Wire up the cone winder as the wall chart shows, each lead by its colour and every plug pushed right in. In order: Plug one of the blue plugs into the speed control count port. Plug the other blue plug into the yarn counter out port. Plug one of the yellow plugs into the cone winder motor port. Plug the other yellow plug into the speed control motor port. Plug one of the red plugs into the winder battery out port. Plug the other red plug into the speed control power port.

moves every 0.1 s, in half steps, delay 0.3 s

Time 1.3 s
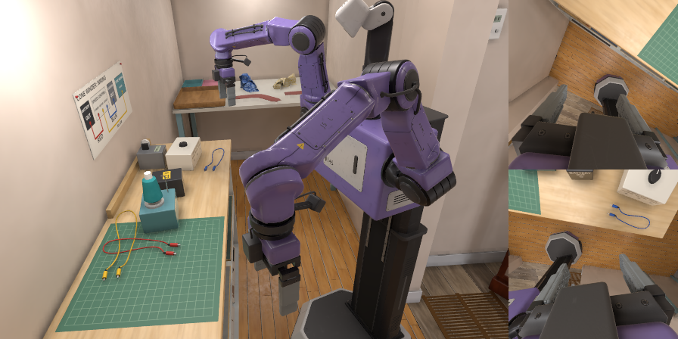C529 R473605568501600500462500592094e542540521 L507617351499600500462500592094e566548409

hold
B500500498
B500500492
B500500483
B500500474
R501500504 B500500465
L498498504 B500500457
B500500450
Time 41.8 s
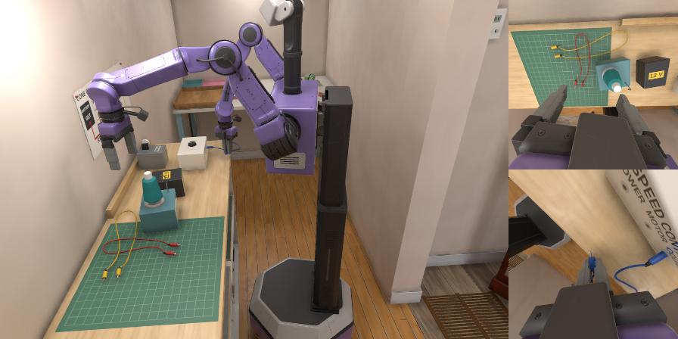C529 R465683614500600500414500551010e500551618 L400617477499600500518500598094e481548493

R510488575502550499500
R504488575502550499500
R499490574502550499500
R490490573500550500500
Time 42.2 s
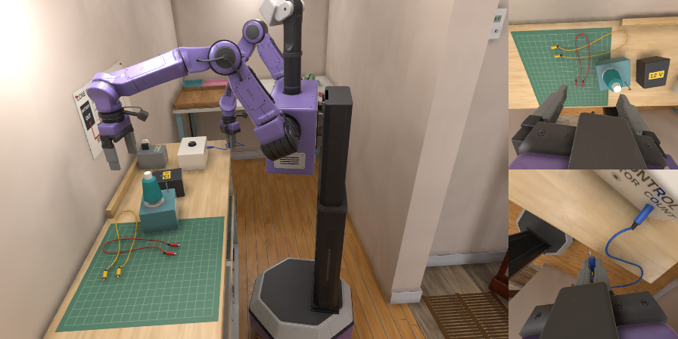C529 R468681625500600500431500572010e504550623 L400617477499600500518500598094e481548493

R482492572500548500500
R465492572500546500500
R448492570500544500500e475520509
R433492567502542499500e463526508
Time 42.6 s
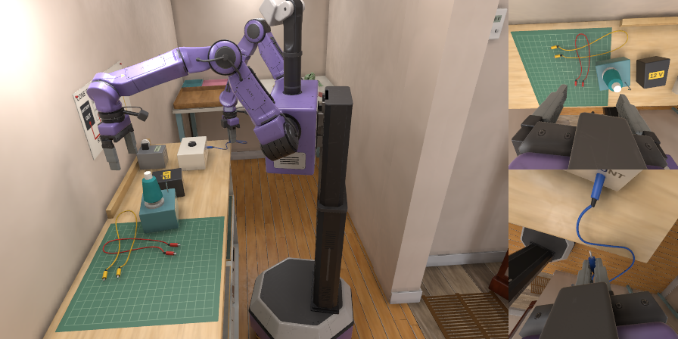C529 R468679636501600500452501588010e506550626 L400617477499600500518500598094e481548493

R421494561500540500500e456530506
R413496551501538502500e452534504
R412498540501536502500e452536499
R413498524501526502500
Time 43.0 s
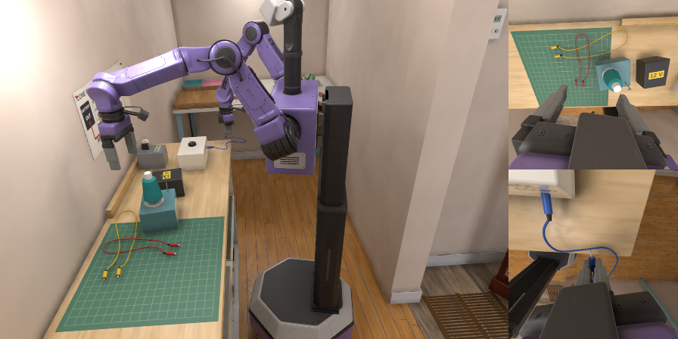C529 R462678647501600499475501597010e503552629 L400617477499600500518500598094e481548493

R416500512
R416502502
R414504496
R410504491
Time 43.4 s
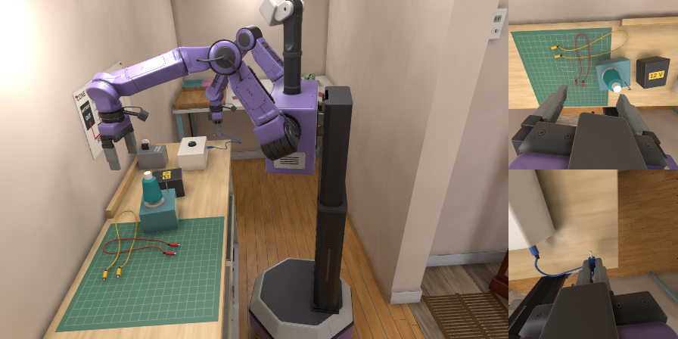C529 R448678654501600500493501600010e496557629 L400617477499600500518500598094e481548493

R405506485
R401506480
R402508474
R412508474
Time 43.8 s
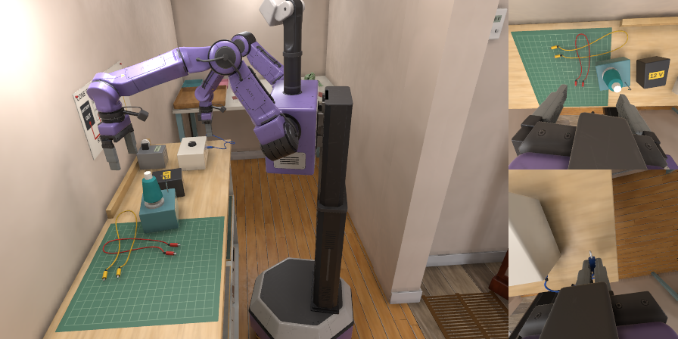C529 R436678654501600500496500600010e489563628 L400617477499600500518500598094e481548493

R428508475
R451506482
hold
hold
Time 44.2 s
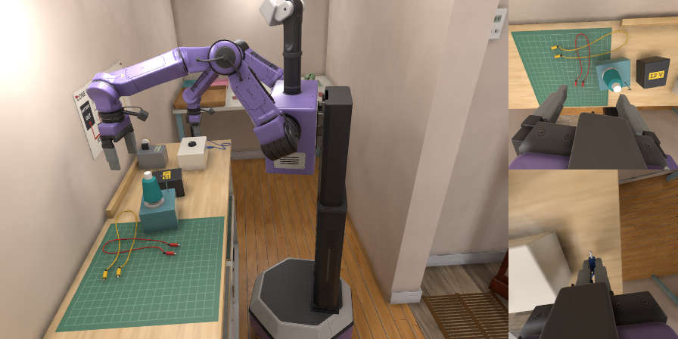C529 R421679650501600500496500600010e482571626 L400617477499600500518500598094e481548493

hold
hold
hold
R488502494
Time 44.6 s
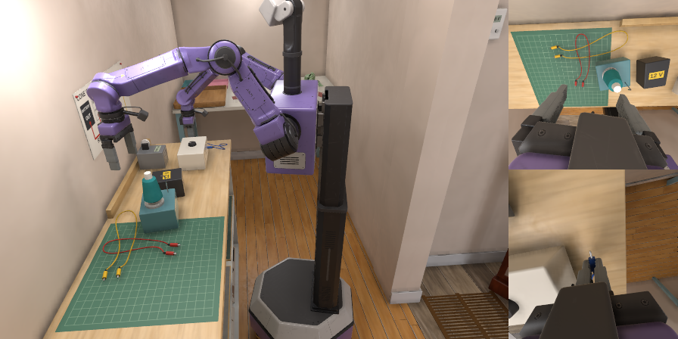C529 R415680648501600500496500600010e479575625 L400617477499600500518500598094e481548493

R471506489
R453508478
R441510472
R437508467
R440508465
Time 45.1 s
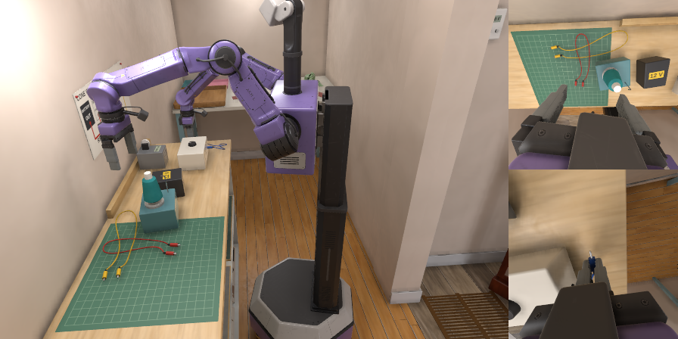C529 R414680648501600500496500600010e479576625 L400617477499600500518500598094e481548493

R452506457
R463506445
R474504434
R483502425
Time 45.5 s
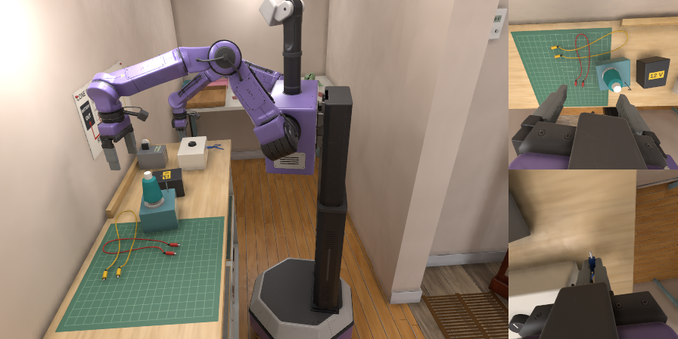C529 R405682643501600500496500600010e474584623 L400617477499600500518500598094e481548493

R489500423
R492500423
R493500422
R495500418
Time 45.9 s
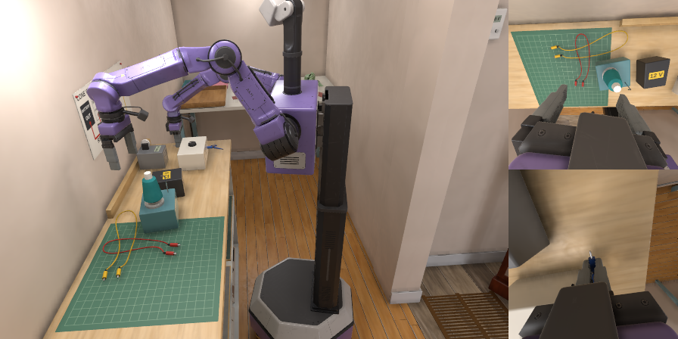C529 R400682635501600500496500600010e472587618 L400617477499600500518500598094e481548493

R500500424
R502498433497502500500
R504498449
hold
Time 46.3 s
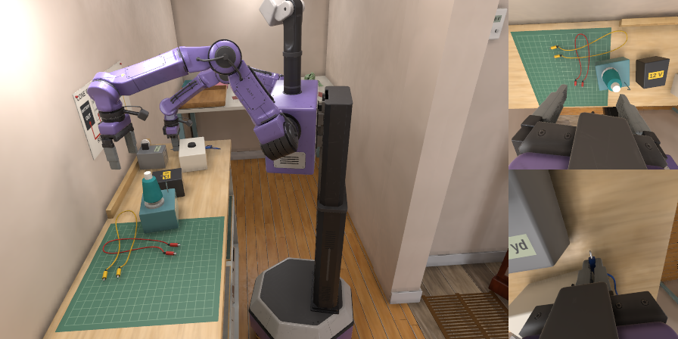C529 R399683625500600501495499600010e472586612 L400617478499600500518500598094e481548493

hold
R507500490
hold
hold
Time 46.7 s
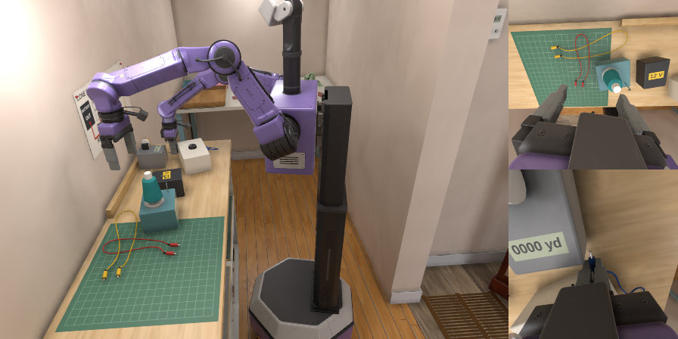C529 R398682617500600501495499600010e472585609 L400617477499600500518500598094e481548493

hold
hold
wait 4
R504500495
R501500494
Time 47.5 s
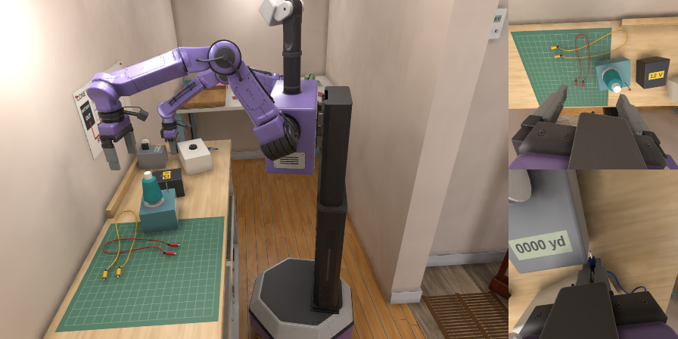C529 R398682616500600500496500600010e472585608 L400617477499600500518500598094e481548493

R500500493
R497500492
R497500490
R497500487
R501500482
R504500479
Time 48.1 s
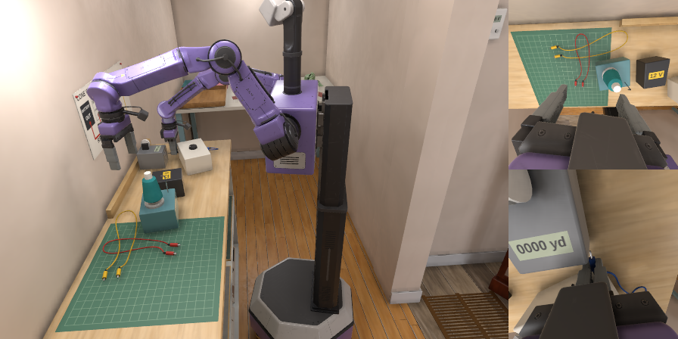C529 R398683616500600500496500600010e472586608 L400617477499600500518500598094e481548493

R504500479
R505500481
hold
hold
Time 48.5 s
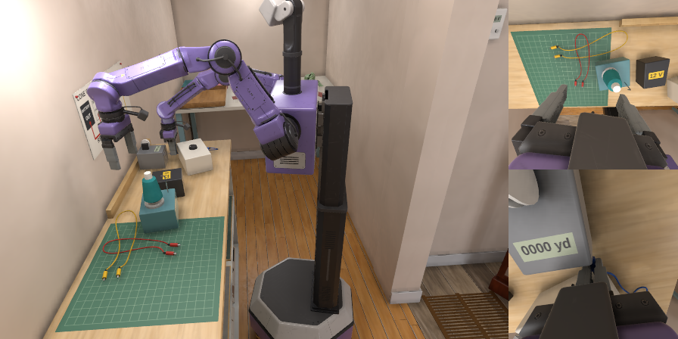C529 R398683615500600500496500600010e471586608 L400617478499600500518500598094e481548493

hold
hold
hold
hold
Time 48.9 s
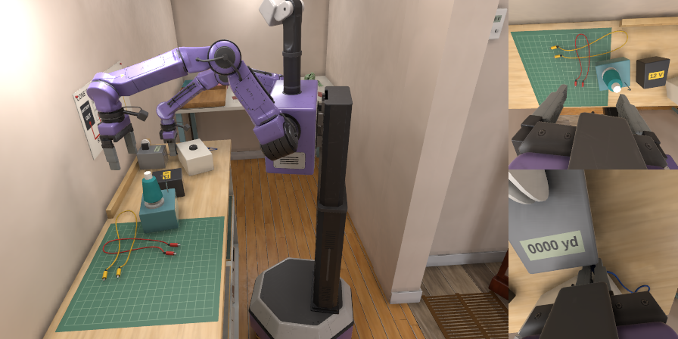C529 R398683613500600500496500600010e471585607 L400617477499600500518500598094e481548493

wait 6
R506498498
R511498501
R515498506
R520498513
R523500517
R526500521
R527502522
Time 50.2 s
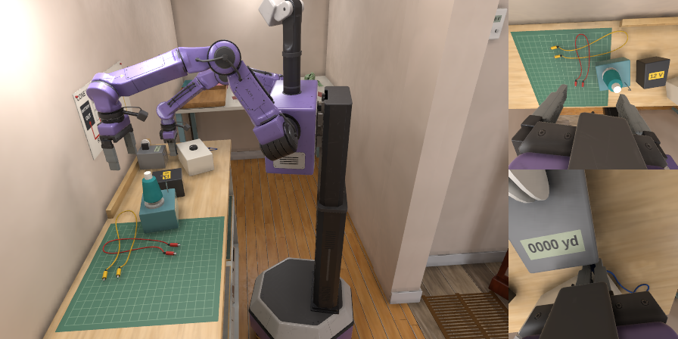C529 R398683613500600500496500600010e472585607 L399617477499600500518500598094e481548493

R527502522
R524502522
R522500519
R515500513
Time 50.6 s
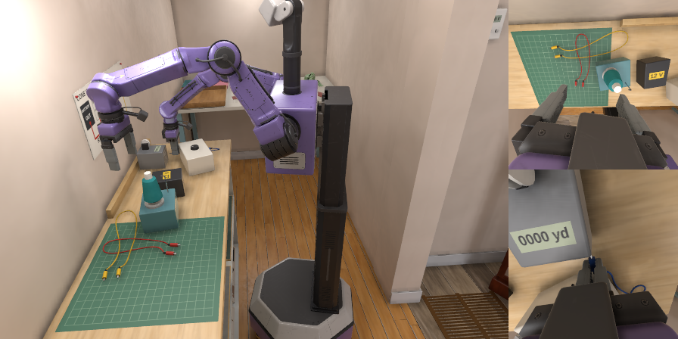C529 R401682615500600500496500600010e473582608 L400617477499600500518500598094e481548493

R510500510
hold
hold
hold
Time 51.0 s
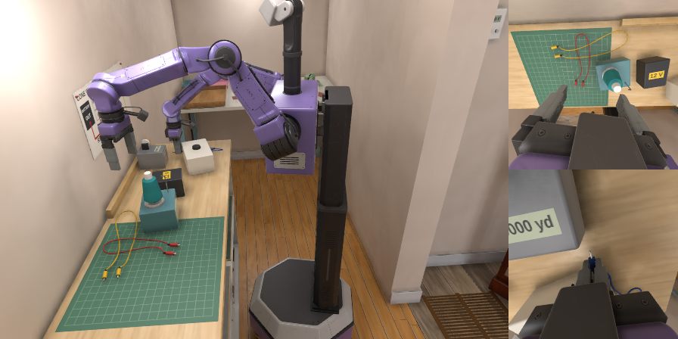C529 R403682618500600499496501600010e474581609 L400617477499600500518500598094e481548493

hold
R498502504
R490502503
R480500497
R474498489
R478500481
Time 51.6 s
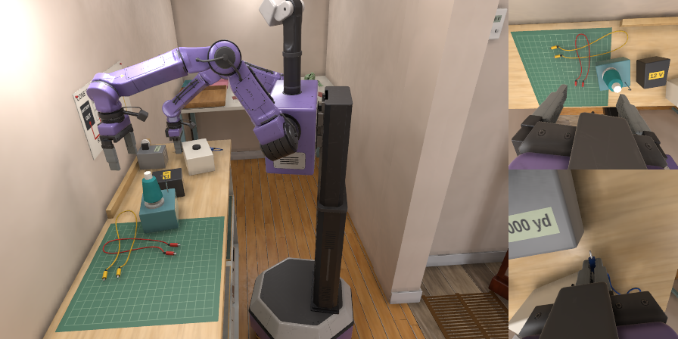C529 R403682618500600499496501600010e474580610 L400617477499600500518500598094e481548493

R485500477
R491500482
hold
hold
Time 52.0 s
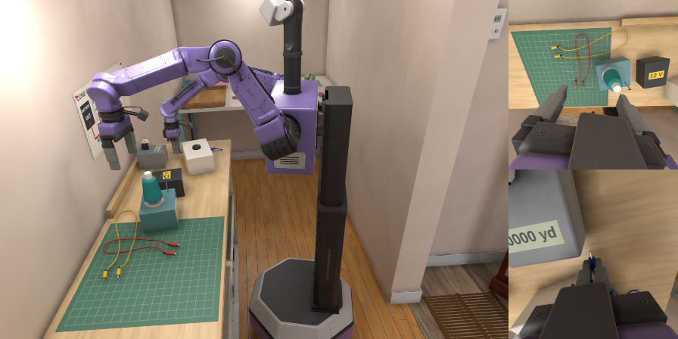C529 R401683617501600500496500600010e472584609 L400617477499600500518500598094e481548493

hold
hold
hold
hold
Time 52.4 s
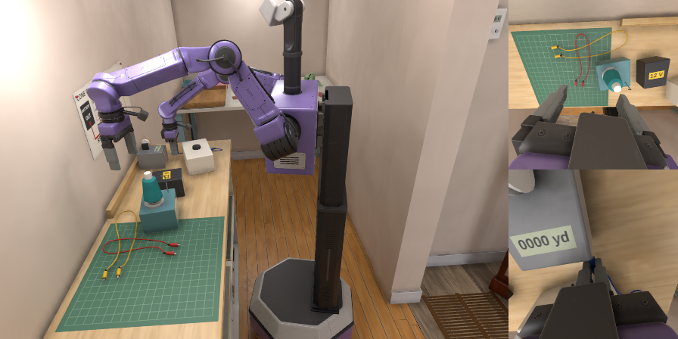C529 R399683615501600500496500600010e472585608 L400617477499600500518500598094e481548493

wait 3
R501498494
R501498489
R501498482
R500498477
R499500473
R501500472
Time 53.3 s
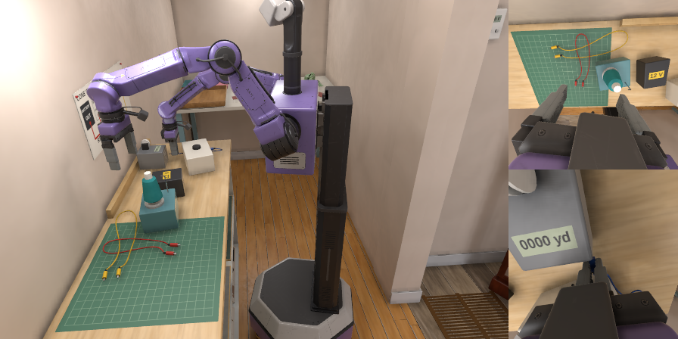C529 R399683614501600500496500600010e472584608 L400617477499600500518500598094e481548493

R501500469
R502498470
R502498473
R501498479
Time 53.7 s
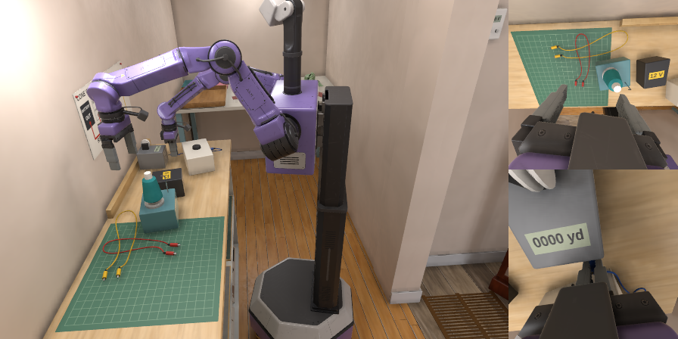C529 R399682611501600500496500600010e472584606 L400617477499600500518500598094e481548493

hold
hold
R500500497
hold
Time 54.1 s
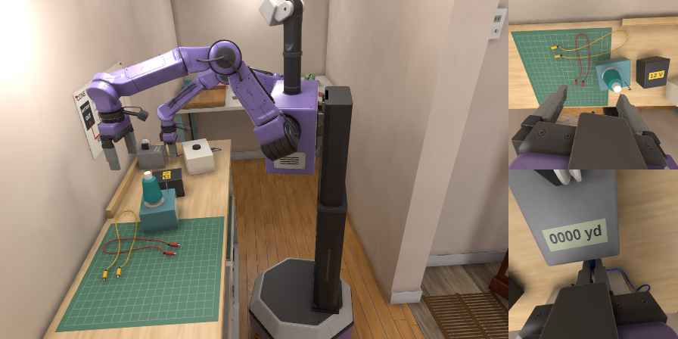C529 R400682606501600500496500600010e472584604 L400617477499600500518500598094e481548493

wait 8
R497500500
hold
R493500500
R490500500
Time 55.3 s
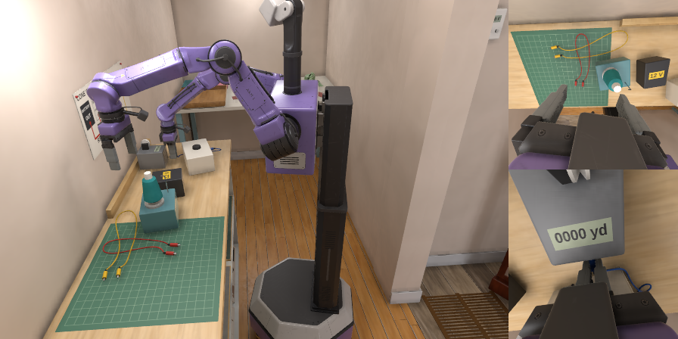C529 R400682606501600500496500600010e472584603 L400617477499600500518500598094e481548493

R487500500
R487500500
R487500500
R487498500
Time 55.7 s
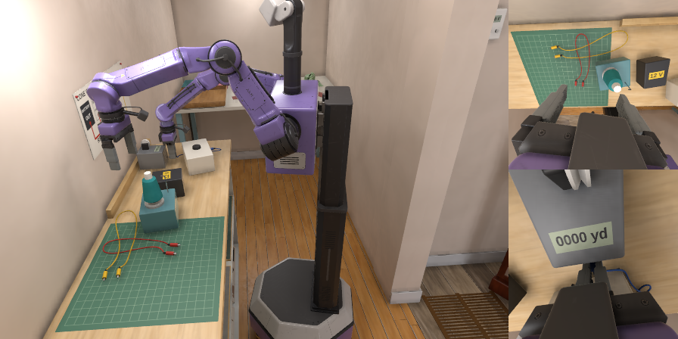C529 R399682605501600500496500600010e472585604 L400617477499600500518500598094e481548493

R487500500
R487500500
R484500499
R484500499
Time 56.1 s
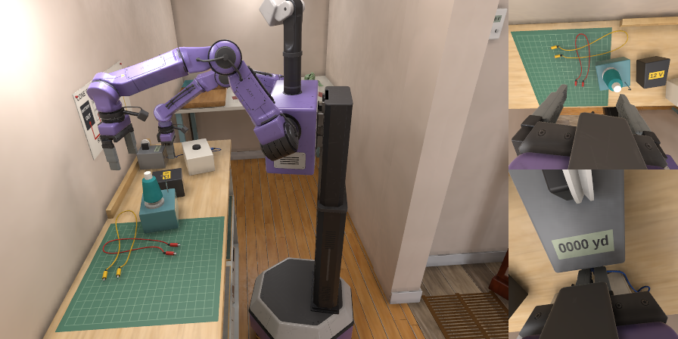C529 R397682605501600500496500600010e471587604 L400617477499600500518500598094e481548493

R483500501
R484500499
R484500499
R486500498
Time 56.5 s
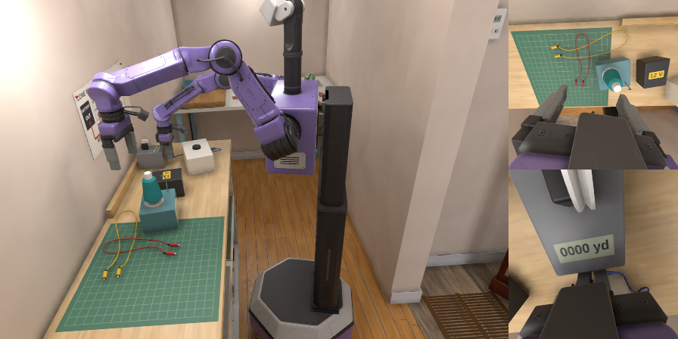C529 R395682605501600500496500600010e470589604 L400617477499600500518500598094e481548493

hold
hold
hold
hold
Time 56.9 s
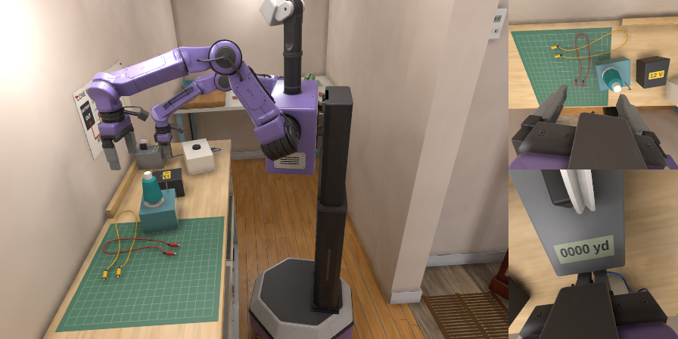C529 R394682605501600500496500600010e470591604 L400617477499600500518500598094e481548493

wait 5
R494500499
R492500499
R489500499
R484500499
R482500499
R480500500
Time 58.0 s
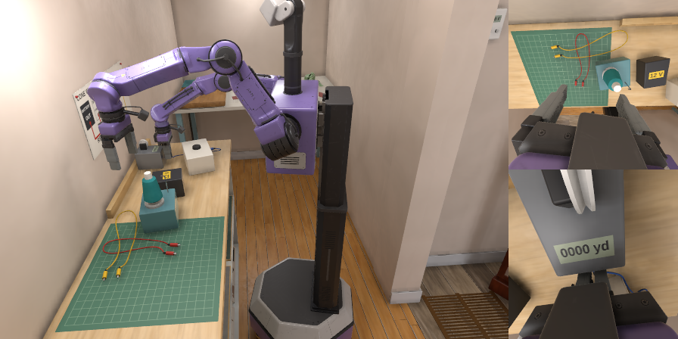C529 R394682605501600500496500600010e470592604 L400617477499600500518500598094e481548493

R482500499
R484500499
hold
hold
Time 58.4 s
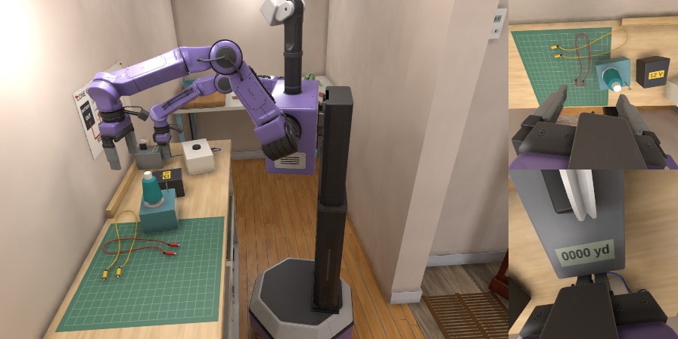C529 R392682605502600500496500600010e469594605 L400617477499600500518500598094e481548493

hold
hold
hold
hold
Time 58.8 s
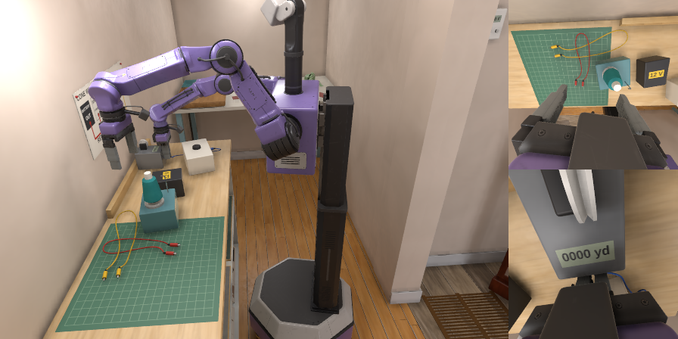C529 R392682605502600500496500600010e469595605 L401616477499600500518500598094e481548493

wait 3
R487500500
R489500499
R493500500
R497500500
R500500500
R502500499
hold
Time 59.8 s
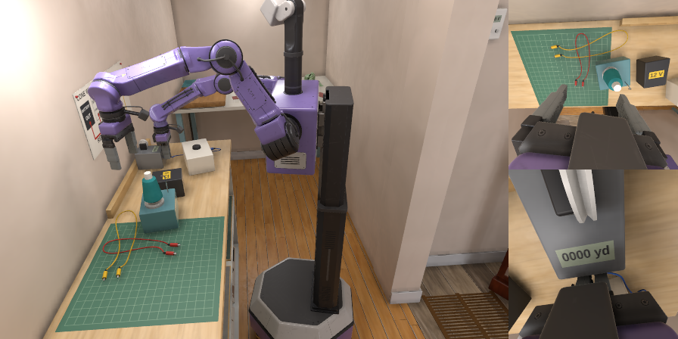C529 R392682605502600500496500600010e469595605 L400617477499600500518500598094e481548493

hold
hold
hold
hold
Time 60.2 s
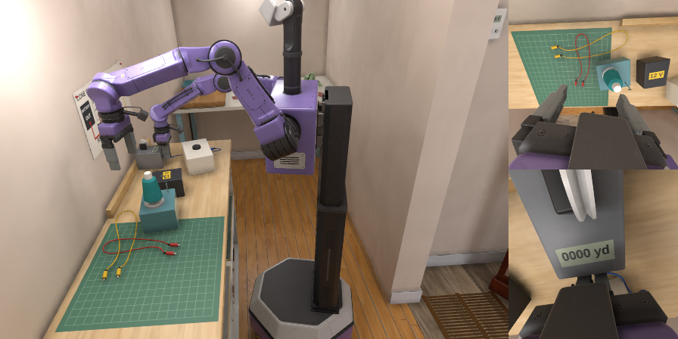C529 R392682605501600500496500600010e469592604 L400617477499600500518500598094e481548493

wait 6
R502500499500500500524
hold
hold
hold
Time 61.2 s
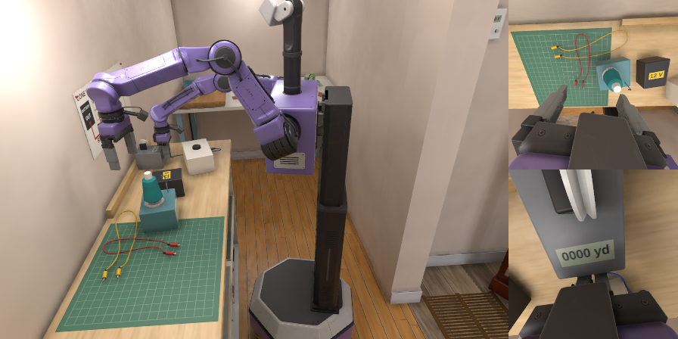C529 R392682605500600500496500600011e469592604 L400617477499600500518500598094e481548493

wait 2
R501478502500500500503
R504456502500500500510
R510430503
R520416500500500500507
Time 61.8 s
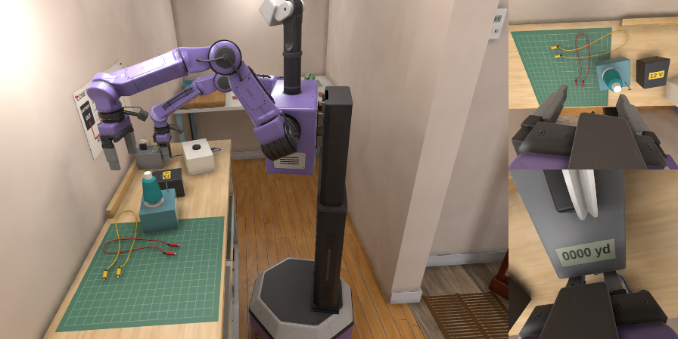C529 R393683605500600500496500600034e469592604 L400617477499600500518500598094e481548493

R535416496500496500500
R550424489500494500506e542410483
R573438484499490498500
R593452477500488497506
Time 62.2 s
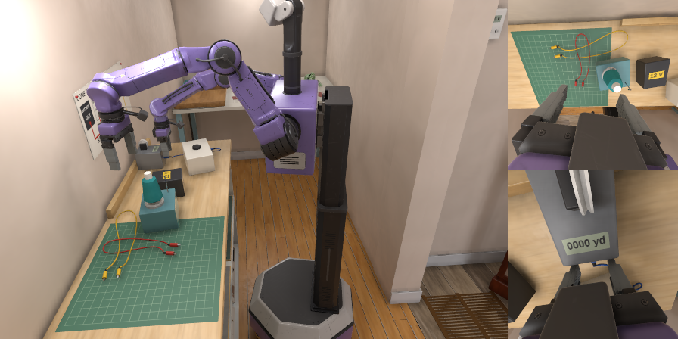C529 R394675605500600500496500600051e471586604 L400617477499600500518500598094e481548493

R606466477500486497500
R610478479500486497504
R611486480499484498500
R612492482499484498504
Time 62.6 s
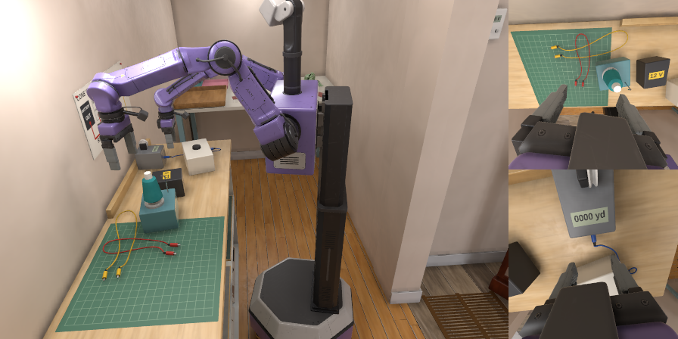C529 R402664604500600500492500600063e479572602 L400617477499600500518500598094e481548493

R613496484499484498500
R615496485502486499505
R614498488502486499500
R613500489502486499500
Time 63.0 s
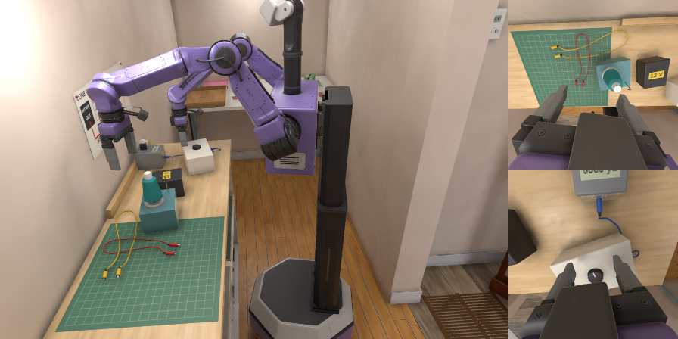C529 R419661600500600500484500599071e489559599 L400617477499600500518500598094e481548493

R614512494499486498500
R612524498499488498500
R593542499
R567558502500494497500
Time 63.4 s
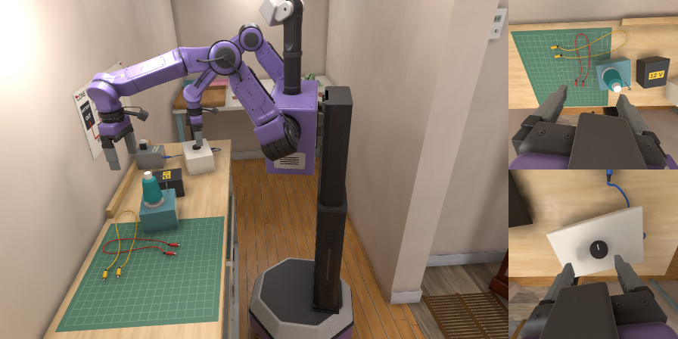C529 R435661598500600500477500597076e500550598 L400617477499600500518500598094e481548493

R538576501500496497500
R514590499
R502592499
R496584498
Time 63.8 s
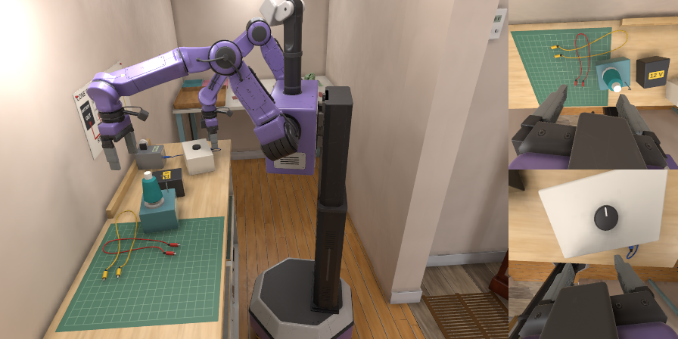C529 R450665598500600500472500596076e506547599 L400617477499600500518500598094e481548493

R496558498
hold
hold
hold
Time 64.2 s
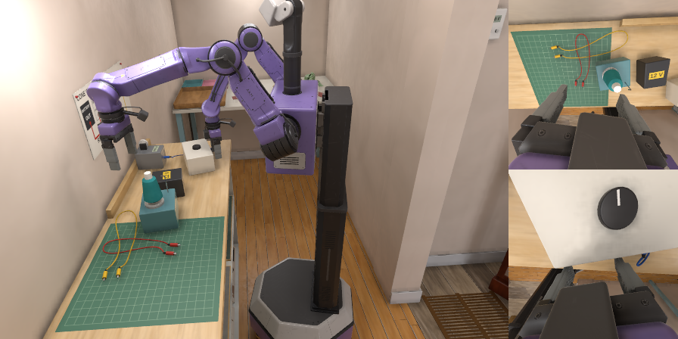C529 R452679598502600500471500596076e497552599 L400617477499600500518500598094e481548493

hold
hold
hold
hold
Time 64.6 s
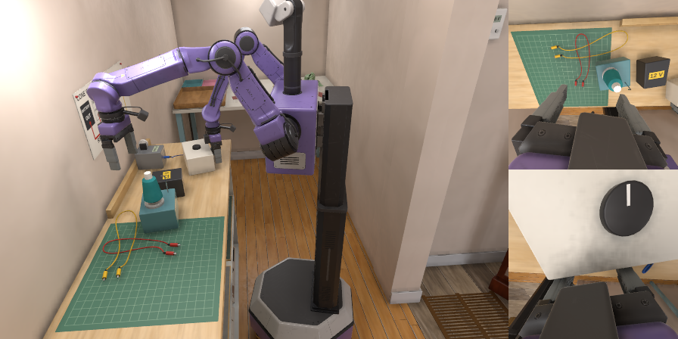C529 R451683598501600500471500596076e494555599 L400617477499600500518500598094e481548493

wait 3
R497500500
R493500498
R489500496
R486500495
R484500495
R481498495500504500500e494506489
R478500494500506503500e493506488
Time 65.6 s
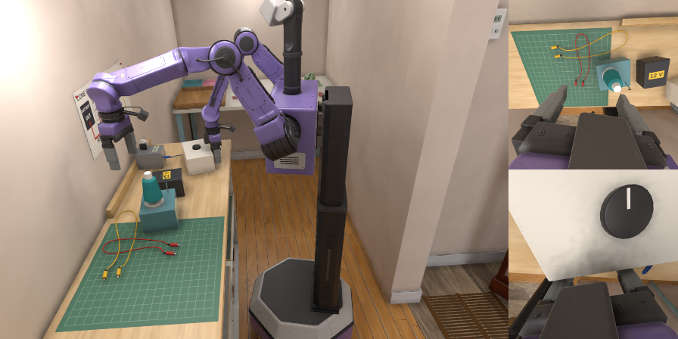C529 R451683598501600500471500596076e493555599 L400617477499600500518500598094e481548493

R474500495500508500500
R472500496500508500500
R469500496500510500500
R472500499500508500500
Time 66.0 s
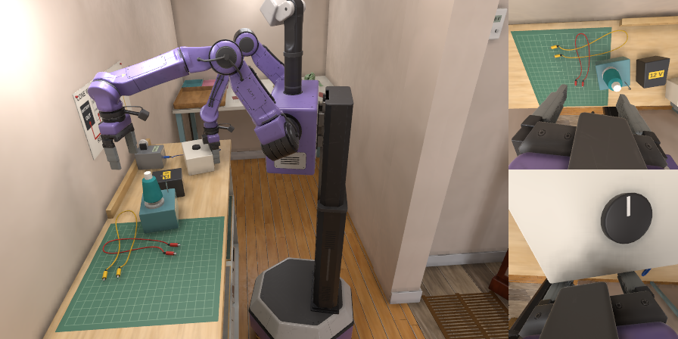C529 R449683597501600500472500596076e493556598 L400616477499600500518500598094e481548493

R472500499500508500500
R472500499500508500500
R472502499500510500500
R470500500500510500500e490510507
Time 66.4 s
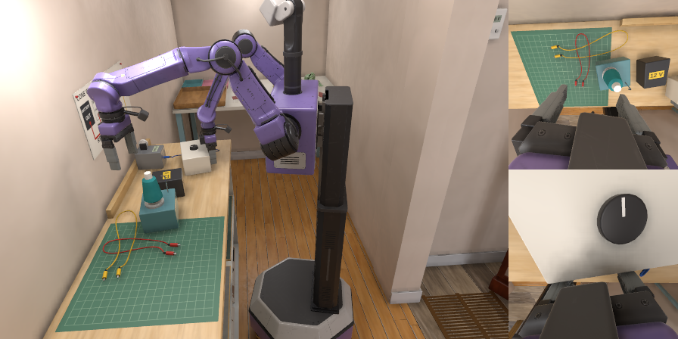C529 R446683596501600500476500597076e492557596 L400617477499600500518500598094e481548493

R471500502500508500500e490510513
R472502504500508500500
R472502504500508500500
R475502504500508500500
